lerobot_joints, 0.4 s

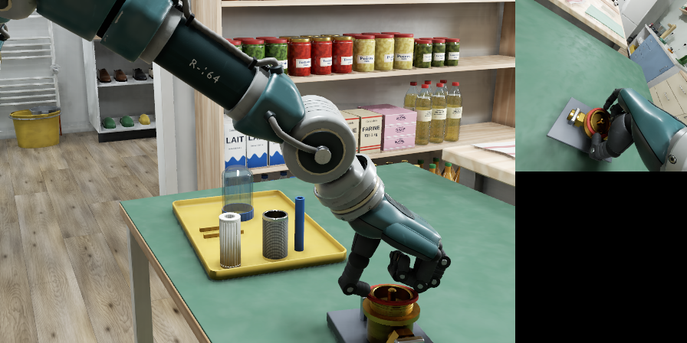R joints 12 113 -54 86 131 -19 -5, 379 -653 75, 3 8 -100, 87 -49 -2, 33, tips 16 14 109, 16 79 109, 6 45 64, -10 42 57, -22 41 52. Torso joints 630. Base. Camera -122 -1050 411, 59 75 -29, 79 -62 0
{"j1.pos": 11.8, "j2.pos": 113.1, "j3.pos": -54.0, "j4.pos": 85.6, "j5.pos": 130.6, "j6.pos": -18.7, "j7.pos": -4.5, "grip.pos": 34, "thumb_x.pos": 15.8, "thumb_y.pos": 14.3, "thumb_z.pos": 108.8, "index_x.pos": 15.8, "index_y.pos": 79.5, "index_z.pos": 109.0, "middle_x.pos": 6.4, "middle_y.pos": 45.0, "middle_z.pos": 64.0, "ring_x.pos": -10.5, "ring_y.pos": 42.2, "ring_z.pos": 57.3, "little_x.pos": -21.8, "little_y.pos": 41.0, "little_z.pos": 52.2, "t1.pos": 630.3, "forward.pos": 0.0, "left.pos": 0.0, "turn_left.pos": 0.0}

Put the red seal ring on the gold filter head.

{"j1.pos": 12.4, "j2.pos": 112.4, "j3.pos": -54.6, "j4.pos": 85.0, "j5.pos": 130.6, "j6.pos": -18.7, "j7.pos": -5.2, "grip.pos": 19, "thumb_x.pos": 15.4, "thumb_y.pos": 19.0, "thumb_z.pos": 107.7, "index_x.pos": 15.5, "index_y.pos": 74.2, "index_z.pos": 107.7, "middle_x.pos": 6.4, "middle_y.pos": 45.1, "middle_z.pos": 63.9, "ring_x.pos": -10.2, "ring_y.pos": 42.0, "ring_z.pos": 57.4, "little_x.pos": -21.4, "little_y.pos": 41.0, "little_z.pos": 52.2, "t1.pos": 630.3, "forward.pos": 0.0, "left.pos": 0.0, "turn_left.pos": 0.0}
